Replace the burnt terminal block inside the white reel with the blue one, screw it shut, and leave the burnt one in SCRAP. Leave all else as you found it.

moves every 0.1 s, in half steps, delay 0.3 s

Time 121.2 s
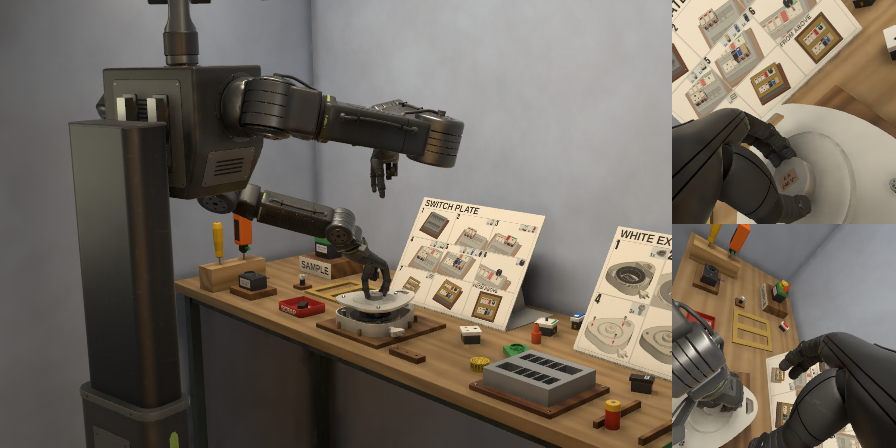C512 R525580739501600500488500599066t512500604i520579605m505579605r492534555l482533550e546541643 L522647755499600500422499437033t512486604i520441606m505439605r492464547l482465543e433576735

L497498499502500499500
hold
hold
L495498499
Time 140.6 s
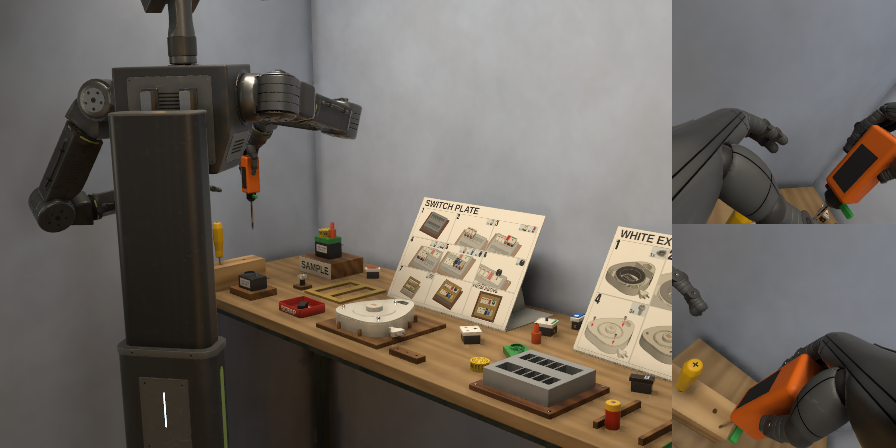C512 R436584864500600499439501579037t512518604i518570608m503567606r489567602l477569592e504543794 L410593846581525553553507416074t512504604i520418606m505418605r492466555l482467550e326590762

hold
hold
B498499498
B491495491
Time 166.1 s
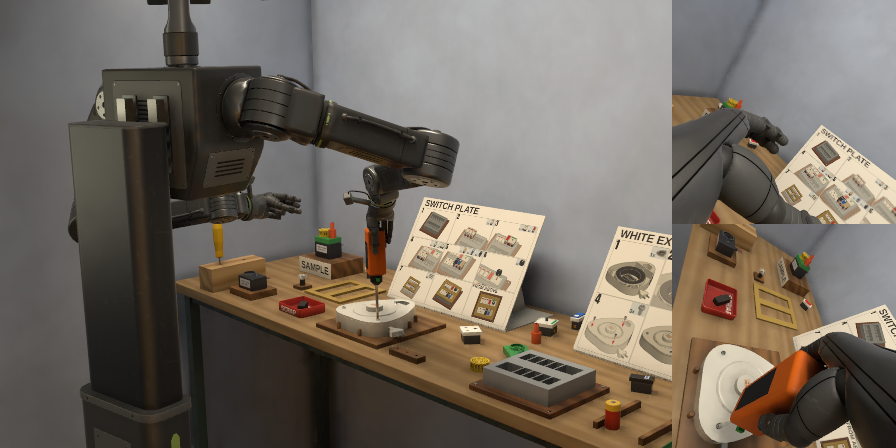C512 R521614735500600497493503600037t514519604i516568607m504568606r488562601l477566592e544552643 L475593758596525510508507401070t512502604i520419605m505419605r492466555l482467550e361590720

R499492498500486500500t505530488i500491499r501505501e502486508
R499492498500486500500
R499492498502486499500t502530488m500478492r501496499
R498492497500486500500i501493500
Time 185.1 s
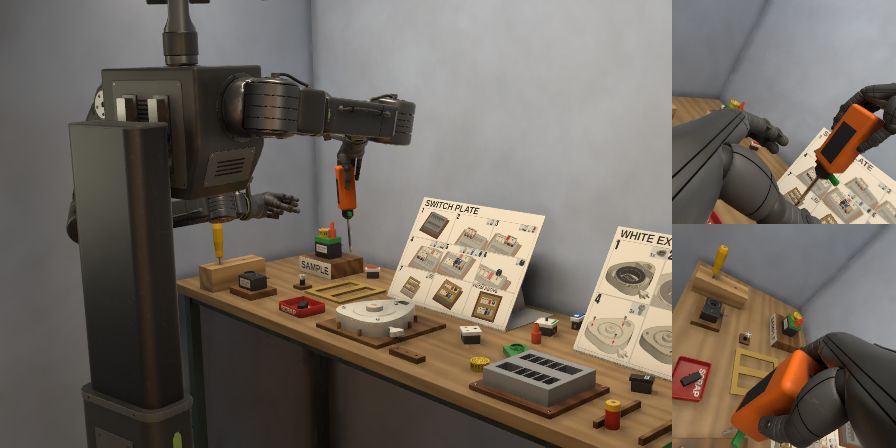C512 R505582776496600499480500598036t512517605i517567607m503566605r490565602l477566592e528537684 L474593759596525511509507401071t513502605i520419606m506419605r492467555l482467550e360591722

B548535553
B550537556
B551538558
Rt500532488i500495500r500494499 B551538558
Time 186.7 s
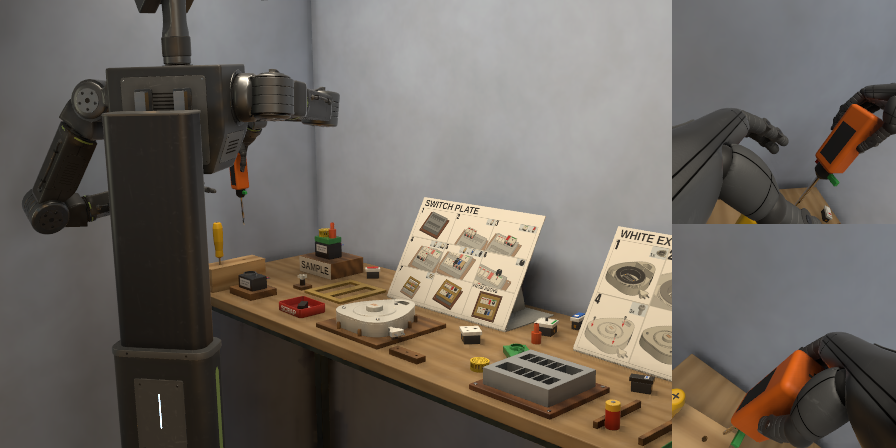C512 R427583874498600497438501579036t513517605i517567607m503566605r489565602l477566592e491537799 L407593844581525553553507416071t513502605i520419606m506419605r492467555l482467550e323591758

hold
hold
hold
R503512493
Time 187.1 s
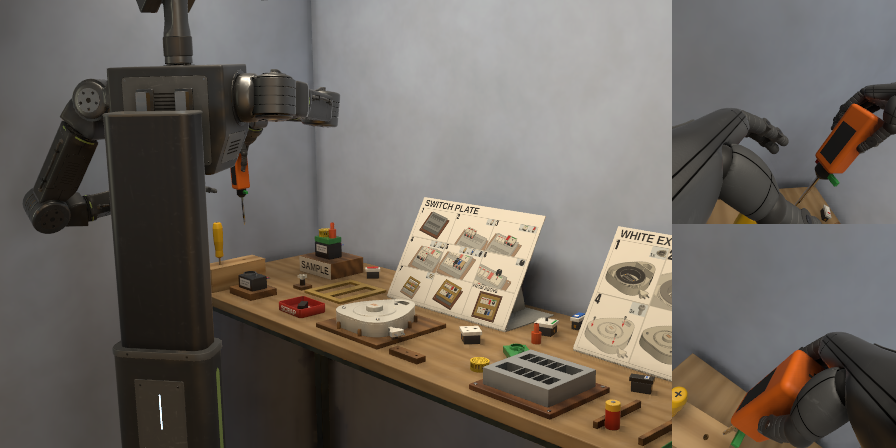C512 R427583873497600497438501579036t513517605i517567607m503566605r489565602l477566592e491537799 L407593844581525553553507416071t513502605i520419606m506419605r492467555l482467550e323590758

R502534496
R500560500
R501574502
R502580499
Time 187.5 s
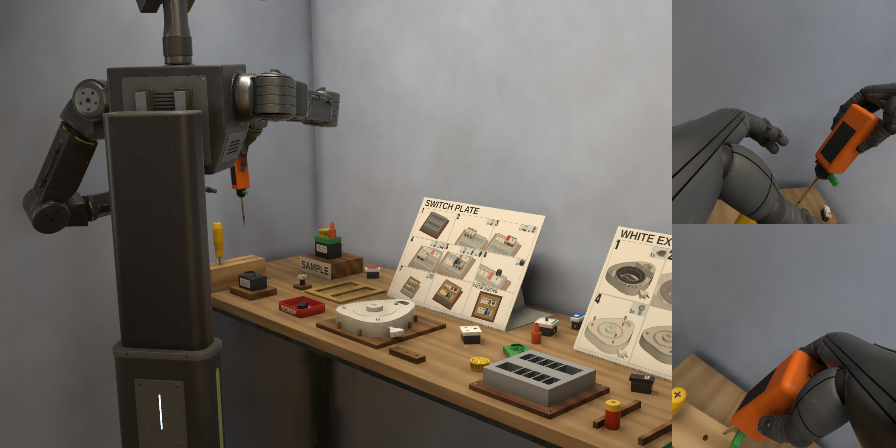C512 R427583873497600497438501579036t513517605i517567607m503566605r489565602l477566592e491537799 L407593844581525553553507416071t513502605i520419606m506419605r492467555l482467550e323590758

R502576499503498501500
R502562496
R502548496
R501526497500500500500
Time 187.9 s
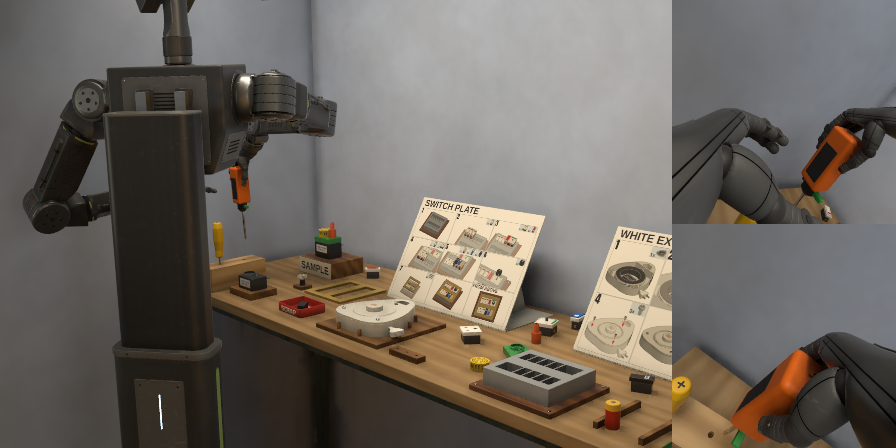C512 R427595874497600497438501579036t513517605i517567607m503566605r489565602l477566592e488544798 L407593844581525553553507416071t513502605i520419606m506419605r492467555l482467550e323590758

R501510497
hold
hold
hold
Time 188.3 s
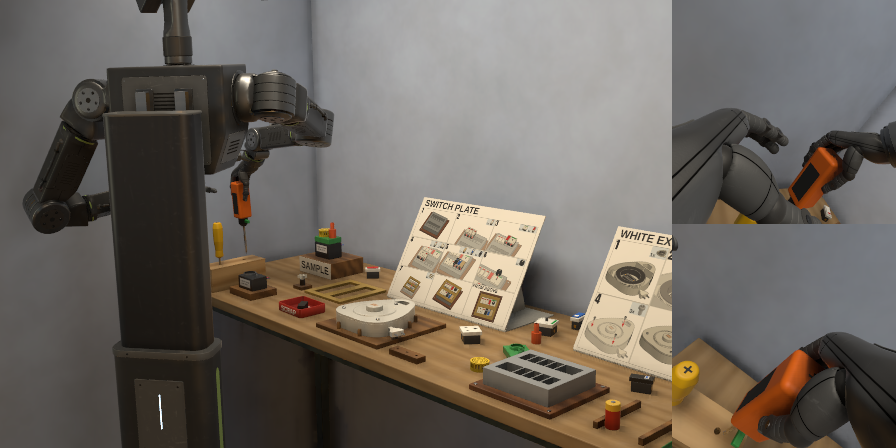C512 R427605874497600498438500578036t513517605i517567607m503566605r489565602l477566592e486549797 L407593844581525553553507416071t513502605i520419606m506419605r492467555l482467550e323590758

R502496496499496503500
R503496498499494505500
R503498498497492507500
R503498498495494508500
R503496498
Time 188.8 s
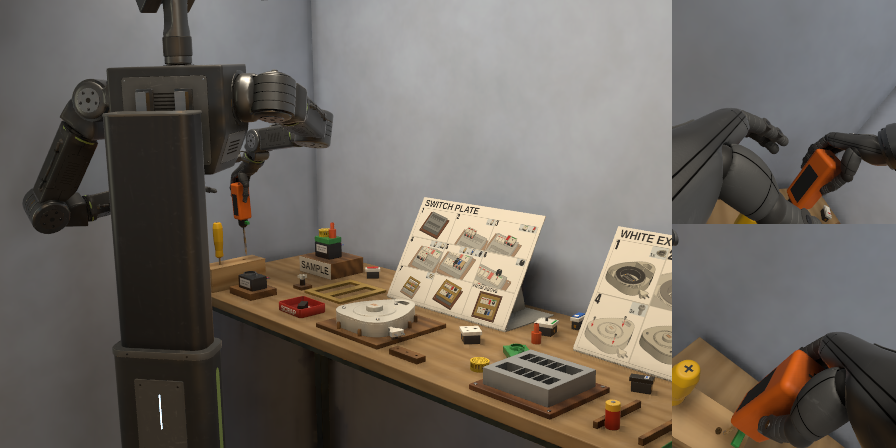C512 R427606874497600497437500578036t513517605i517567607m503566605r489565602l477566592e486549797 L407593844581525553553507416071t513502605i520419606m506419605r492467555l482467550e323590758

R503496498499498503500
R502496496
hold
hold
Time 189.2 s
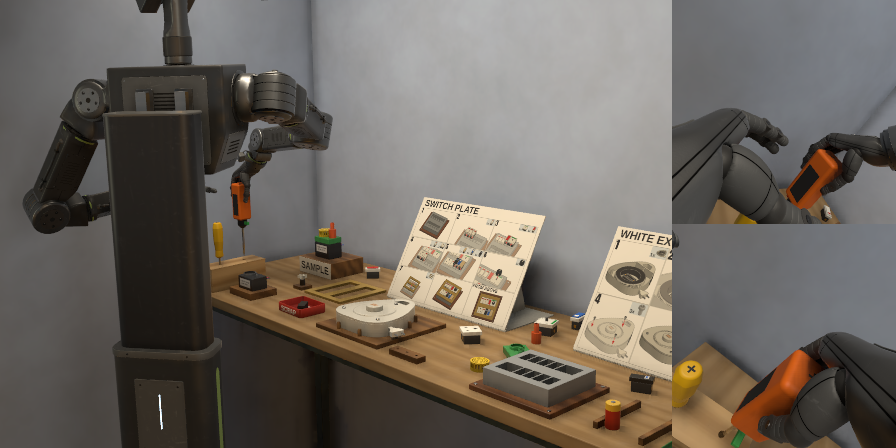C512 R427606874493600494434500575036t513517605i517567607m503566605r489564602l477566592e485550797 L407593844581525553553507416071t513502605i520419606m506419605r492467555l482467550e323590758

R502510496
R502524499
R501538497
R501542497
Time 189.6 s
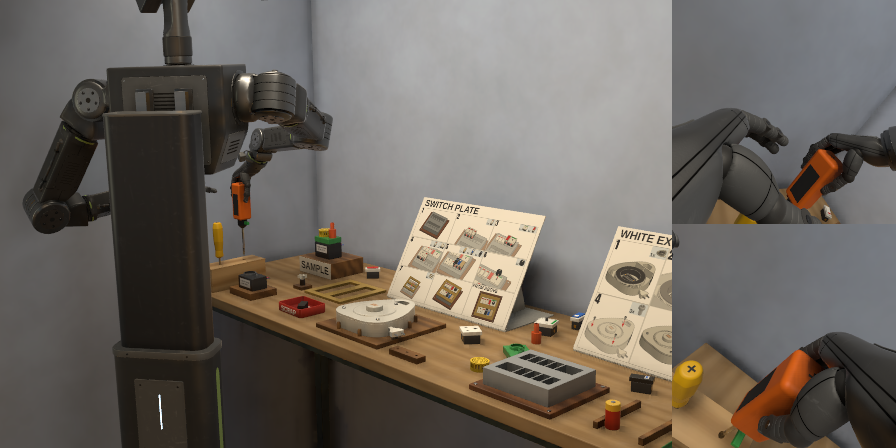C512 R428606874493600495434499575036t513517605i517567607m503566605r489564602l477566592e485550797 L407593844581525553553507416071t513502605i520419606m506419605r492467555l482467550e323590758

R501552497
R502562496
R500562496
R501554495
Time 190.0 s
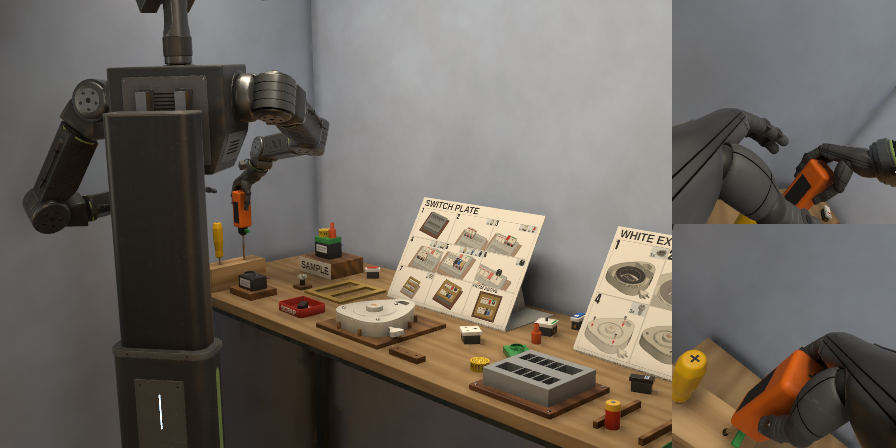C512 R428613874493600494434499575036t513517605i517567607m503566605r489564602l477566592e483553796 L407593844581525553553507416071t513502605i520419606m506419605r492467555l482467550e323590758

R501534495
R502514496
hold
hold
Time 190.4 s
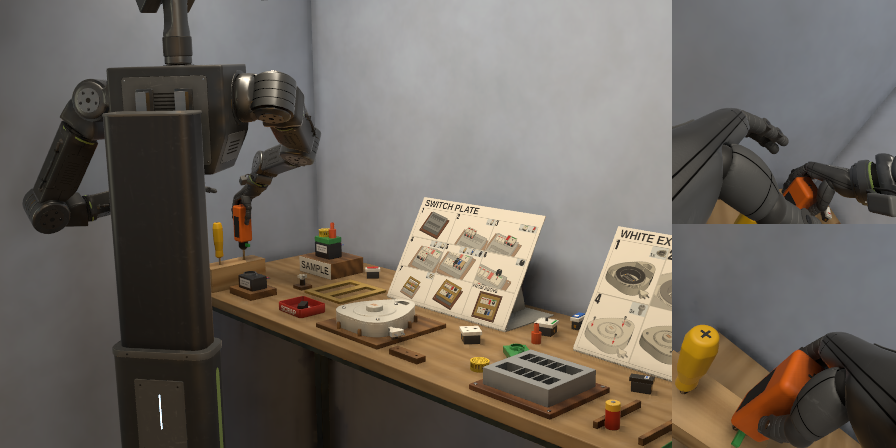C512 R428623874493600494434499575036t513517605i517567607m503566605r489564602l477566592e477559795 L407593844581525553553507416071t513502605i520419606m506419605r492467555l482467550e323590758

hold
Rt497526491i499499500m502483495
R502498496t497518495i499500500m501488497r501497499
Rt499506499i500499500m500496499r500499500
Rt501500500i501500500m499500500r500501500l500501500
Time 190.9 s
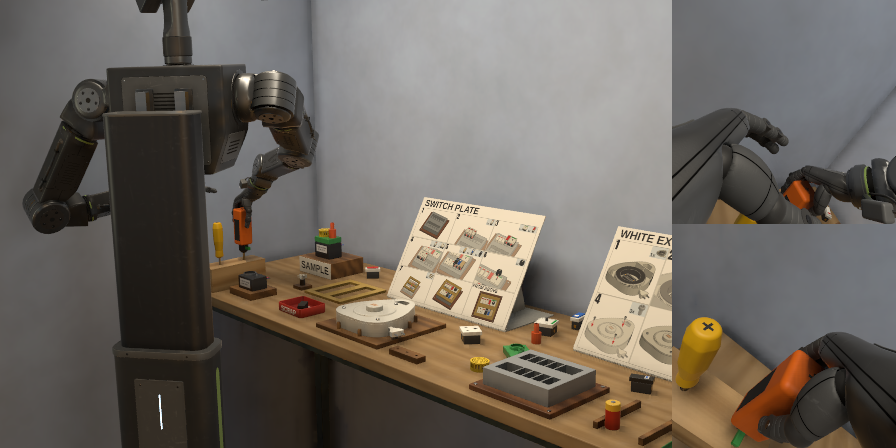C512 R428625874493600495434499575036t513517605i517567607m503566605r489564602l477566592e476560795 L407593844581525553553507416071t513502605i520419606m506419605r492467555l482467550e323590758

R501496495t501499500i501501500m499501500r500501500l500502500
Rt501499500i500502500m500501500r500502500l500503500
Rt500498500i500503500m500502500r500502500l500503500
Rt500494500i500505499m500505500r500506500l500506500
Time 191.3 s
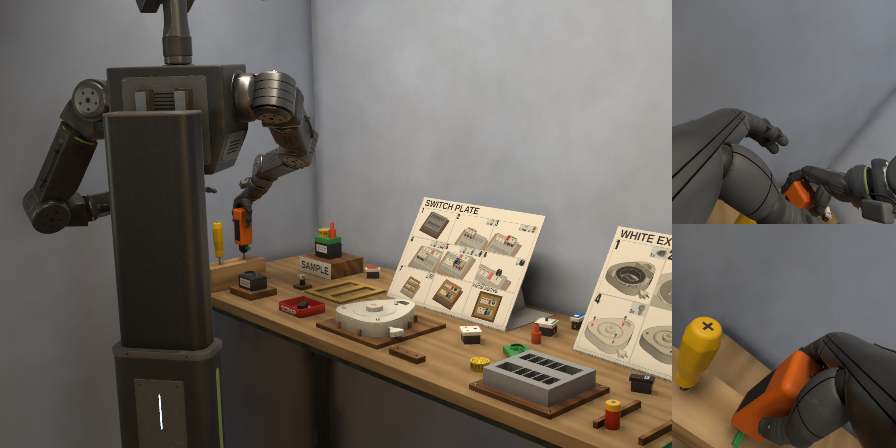C512 R428625874493600495434499575038t512516605i517568607m503567605r489565602l477566592e475560795 L407593844581525553553507416071t513502605i520419606m506419605r492467555l482467550e323590758

Rt500489499i500507498m500511499r501510500l501507499
Rt500487500i500509499m501514500r501513500l501510498
Ri500506499m501509500l501506498
Rt500495500i500502500m501503500r500503500l500503499
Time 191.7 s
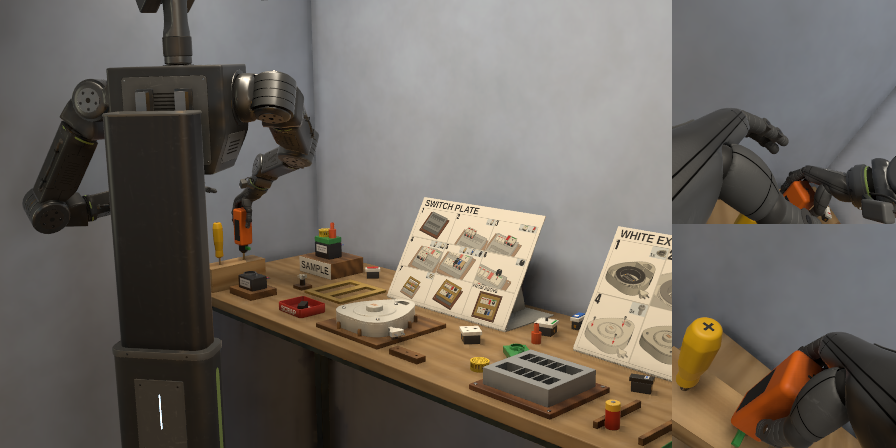C512 R428625874493600495434499575045t513513605i517571607m503570605r488568602l477571592e476559795 L407593844581525553553507416071t513502605i520419606m506419605r492467555l482467550e323590758

Rm500497500r500499500l499501500
Rm500496500r500498500l499500500
hold
R501494497r500499500
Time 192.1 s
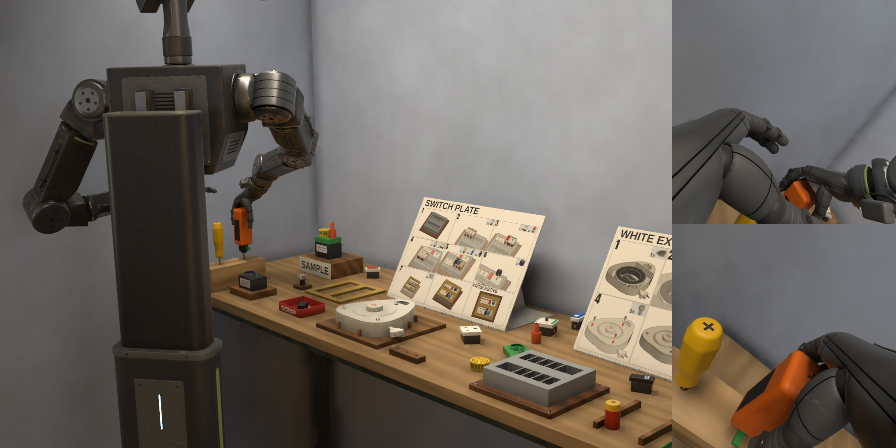C512 R428625874493600495434499575067t513501605i518579605m503582605r489580602l477579590e476559795 L407593844581525553553507416071t513502605i520419606m506419605r492467555l482467550e323590758

R501480497e509484507
R501460497l500499500
R502434496
R502416496l501499501
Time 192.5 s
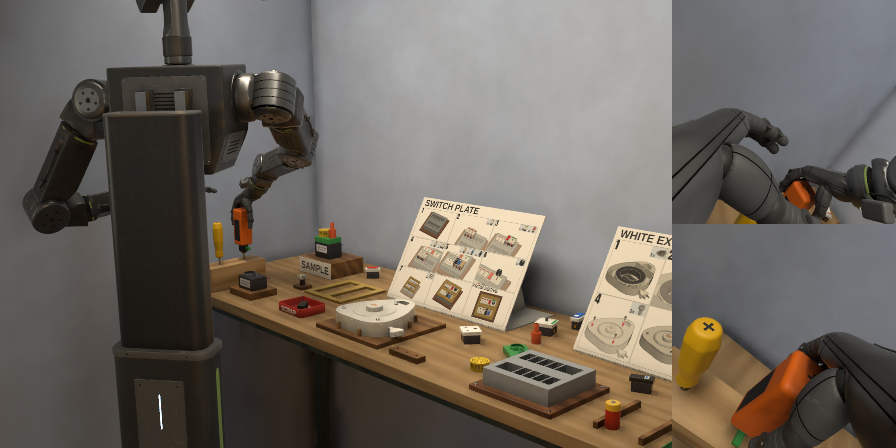C512 R428625874493600495434499575065t513501604i517578606m503578605r489579602l477579590e476559795 L407593844581525553553507416071t513502605i520419606m506419605r492467555l482467550e323590758

R502408496
R502410496
R502422496l500501500
R500438496
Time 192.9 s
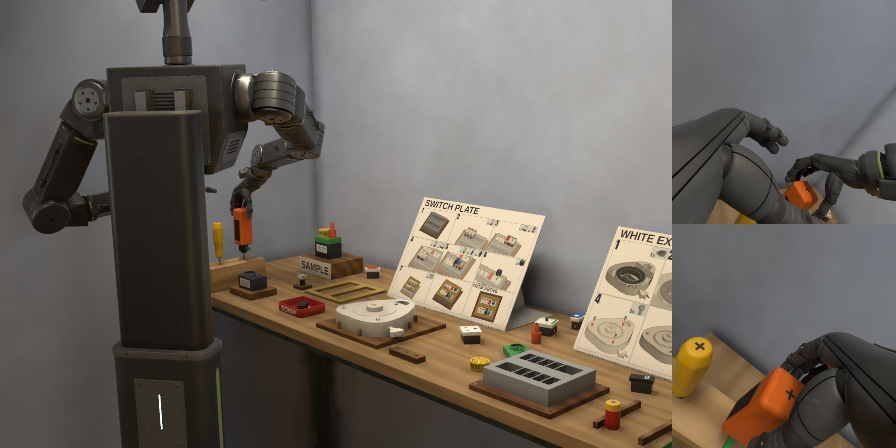C512 R428616874493600495434499575065t513501604i517578606m503578605r489578602l477578590e481554796 L407593844581525553553507416071t513502605i520419606m506419605r492467555l482467550e323590758

R501462497
hold
R501492497
hold
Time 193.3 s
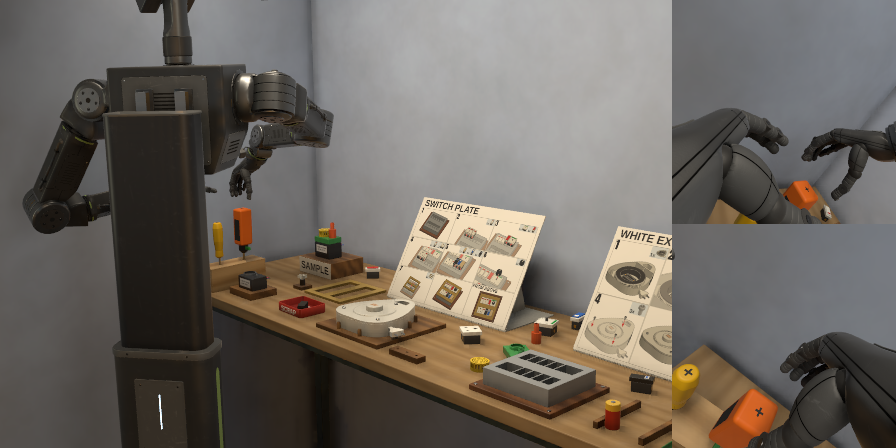C512 R428602874493600495434499575065t513501604i517578606m503578605r489578602l477579590e486548797 L407593844581525553553507416071t513502605i520419606m506419605r492467555l482467550e323590758

hold
hold
hold
hold
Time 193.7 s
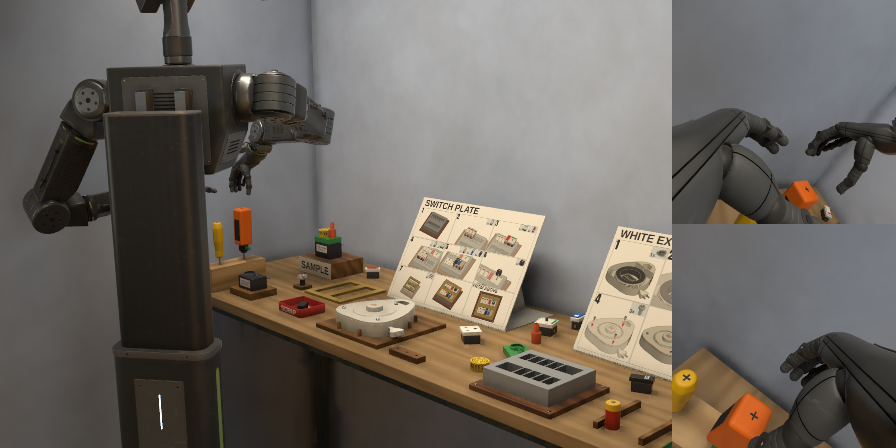C512 R428600874493600495434499575065t513501604i517578606m503578605r489578602l477579590e487547798 L407593844581525553553507416071t513502605i520419606m506419605r492467555l482467550e323590758

hold
hold
hold
hold
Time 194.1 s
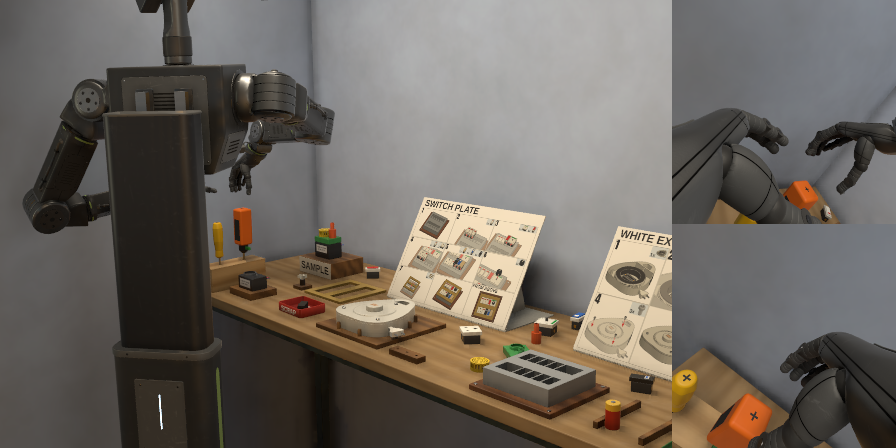C512 R428600874493600495434499575065t513501604i517578606m503578605r489578602l477579590e487547798 L407593844581525553553507416071t513502605i520419606m506419605r492467555l482467550e323590758

hold
hold
hold
hold
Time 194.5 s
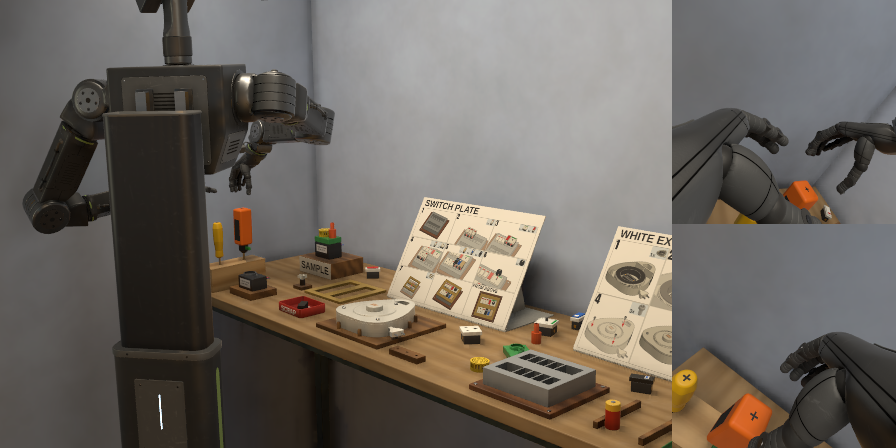C512 R428600874493600495434499575065t513501604i517578606m503578605r489578602l477579590e487547798 L407593844581525553553507416071t513502605i520419606m506419605r492467555l482467550e323590758

done
